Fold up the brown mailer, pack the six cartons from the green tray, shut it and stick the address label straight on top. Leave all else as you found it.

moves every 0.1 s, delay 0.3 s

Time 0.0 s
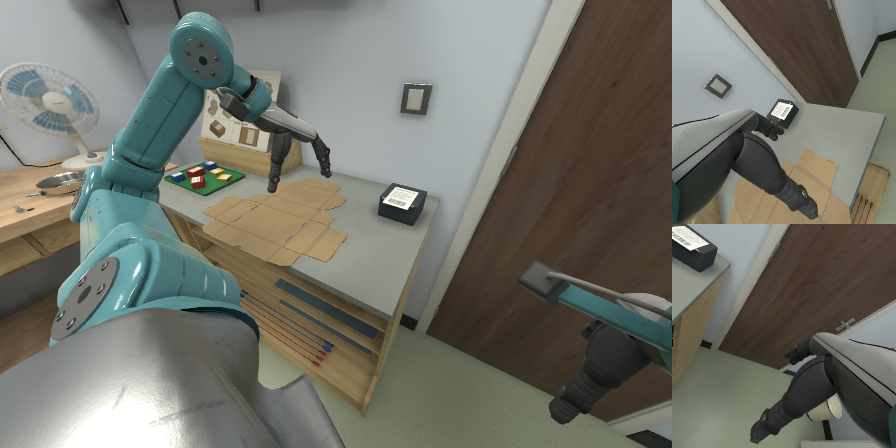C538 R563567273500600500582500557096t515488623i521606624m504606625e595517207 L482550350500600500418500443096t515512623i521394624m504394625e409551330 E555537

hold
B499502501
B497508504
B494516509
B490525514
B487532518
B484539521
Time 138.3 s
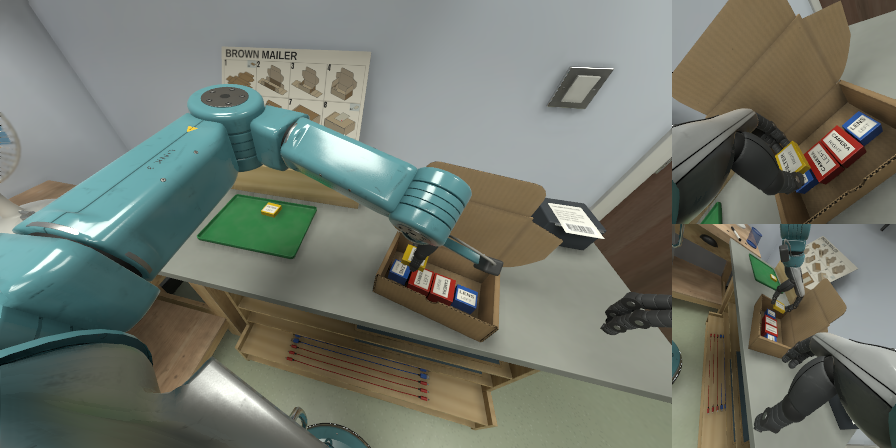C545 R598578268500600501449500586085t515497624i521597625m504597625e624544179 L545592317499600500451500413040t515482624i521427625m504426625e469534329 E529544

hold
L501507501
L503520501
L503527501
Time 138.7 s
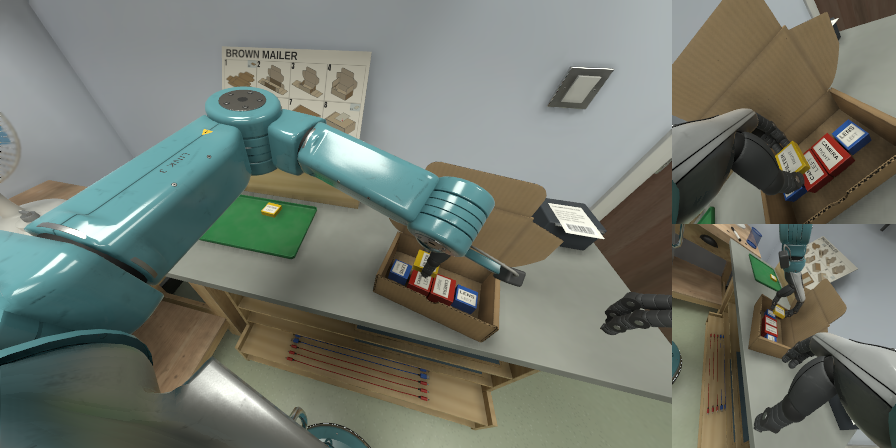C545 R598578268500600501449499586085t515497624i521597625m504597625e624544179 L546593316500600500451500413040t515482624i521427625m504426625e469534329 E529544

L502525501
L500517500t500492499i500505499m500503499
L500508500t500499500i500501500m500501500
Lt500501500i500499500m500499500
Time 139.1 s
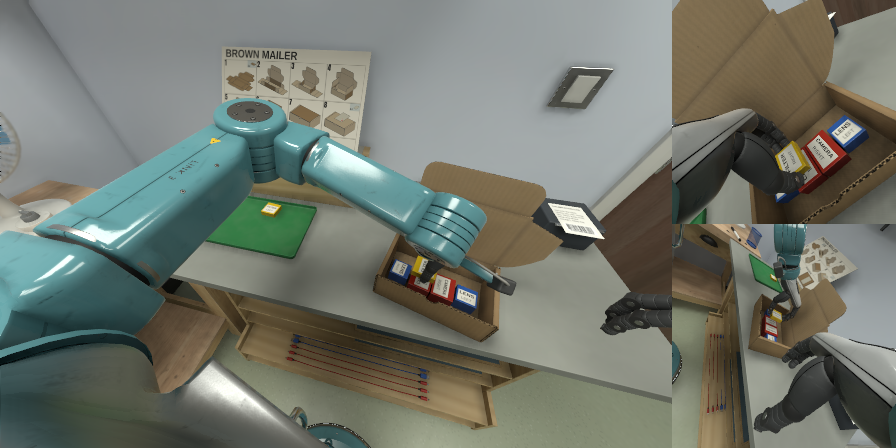C545 R598578268500600501449499586085t515497624i521597625m504597625e624544179 L547599316500600500451500413040t515482624i521427625m504426625e471538329 E529544

Lt500501500i500498500m500498500
Lt500501500i500498500m500497500
Lt500502500i500497500m500497500
Lt500503500i500497500m500497500
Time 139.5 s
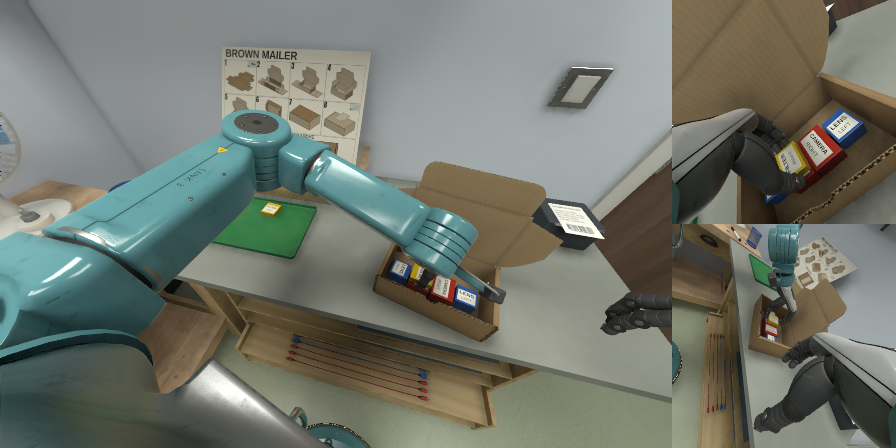C545 R598578268500600501449499586085t515497624i521597625m504597625e624544179 L547604317500600501451500413042t515484625i521426625m504426626e471541329 E529544

Lt500502500i500497500m500497500
hold
hold
Lt501500500
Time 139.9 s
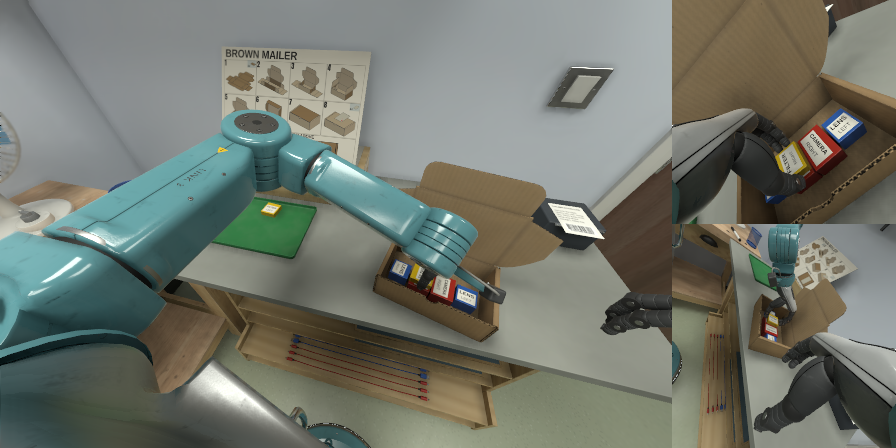C545 R598578268500600501449499586085t515497624i521597625m504597625e624544179 L547604317500600501451500413049t515486625i521422625m504422626e471541329 E529544

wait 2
L493480503
L483462507e479475505
L466460515e460474508
L450472522m500501500e444482508
L441485528e431493506
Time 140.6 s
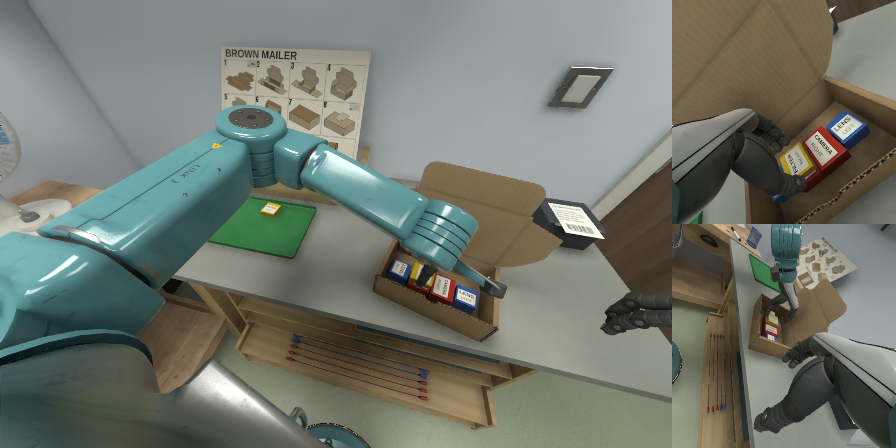C545 R598578268500600501449499586085t515497624i521597625m504597625e624544179 L545598317500600501451501413050t515486625i521421625m504420626e469540329 E529544

L439495532499499500500i500499500m500499500e426500500
L440500534499496500500m500499500e428505494
L442500536500490500500t500501500i500498500e437507489
L446500536501479498500i500499500e452506487
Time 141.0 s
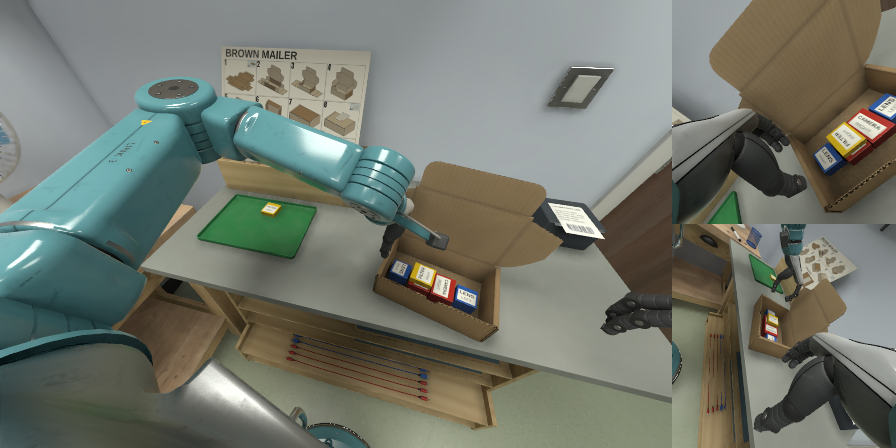C545 R598578268500600501449499586085t515497624i521597625m504597625e624544179 L525588327501600501451501413050t515486625i521421625m504421626e448532332 E529544

L450500536502468496500i500499500m500499500e466503488
L453501533502463496500t500501500
L455501532502461496500t500501500i500499500m500499500
L457501532502461496500
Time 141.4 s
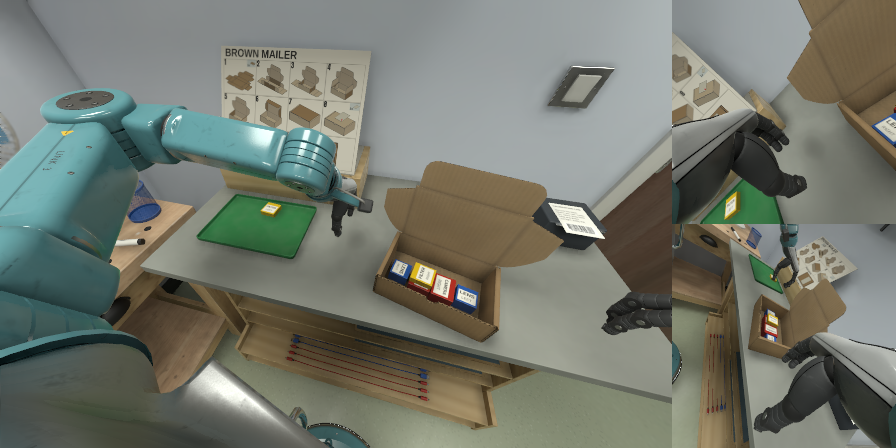C545 R598578268500600501449499586085t515497624i521597625m504597625e624545179 L501588342503600501471502404052t515487625i521420625m504420626e421534328 E529544

L457500532502462496500m500499500
L458500532502462496500
L458501531502462496500e495501498
L458503531503462496500e498499499
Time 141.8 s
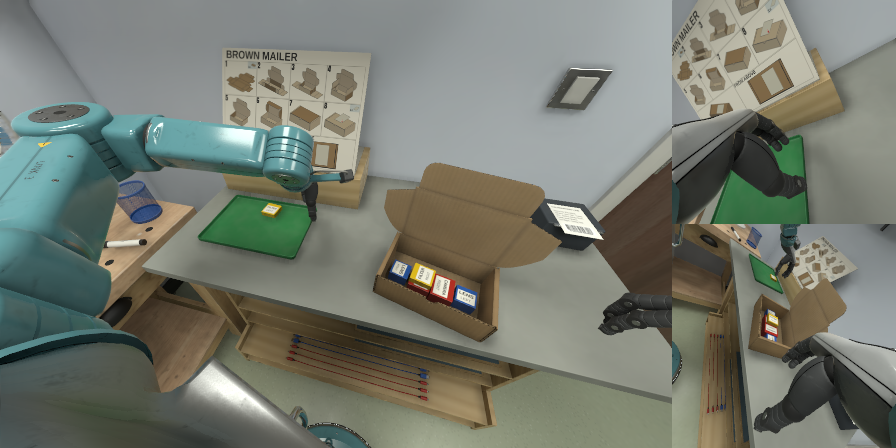C545 R598579268500600501449499586085t515497624i521597625m504597625e624544180 L480589358508599507532504405054t515488625i521419625m504419626e411538325 E529544

L457506531503462496500
L457509531502462496500
L461512529502465496500
L476509519502478498500
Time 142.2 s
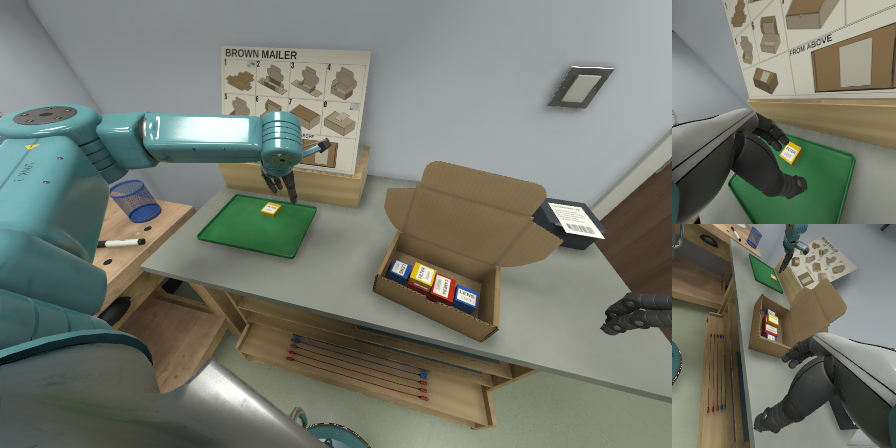C545 R598578268500600501449499586085t515497624i521597625m504597625e624544179 L462589372509598515577503437054t515488625i521419625m504418626e409538324 E529544

hold
L499499500500499500500
L500499499500500500500
hold
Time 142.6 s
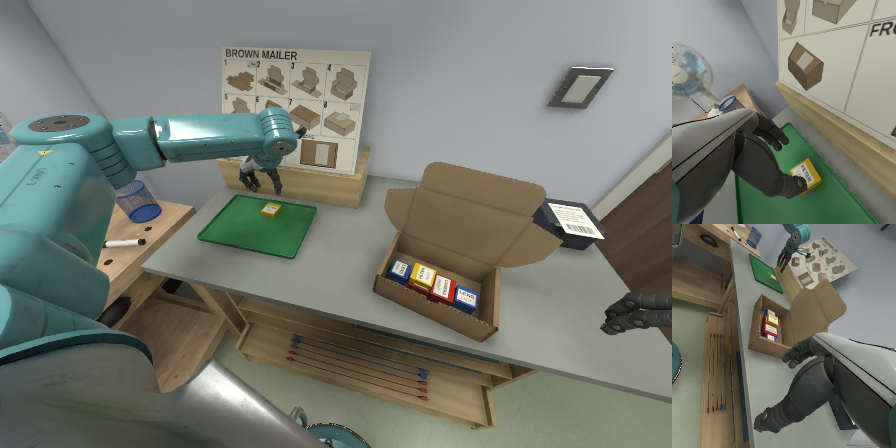C545 R598578268500600501449499586085t515497624i521597625m504597625e624544179 L451593380507598519594500466054t515488625i521419625m504418626e410540324 E529544

L500509500t500501500i500499500m500499500
L499523500500501500500
L499531500t500502500i500499500
L499530500t500501500i500499500
